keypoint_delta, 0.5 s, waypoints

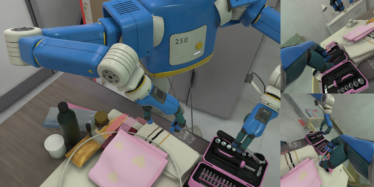R 57 590 417, 0 100 -1, 97 0 -25, 47, tips 15 16 124, 22 78 125, 4 78 125. L 286 695 420, -25 97 -8, 50 19 85, 13, tips 15 -33 124, 20 -61 125, 4 -61 126. Base. Camera 837, 0 75 66, 100 0 0

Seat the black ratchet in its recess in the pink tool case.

R500500500504500499496500501t500500500i500501500m500500500 L498550482500499493513505515t501470487i499520492m500512495 B500500500
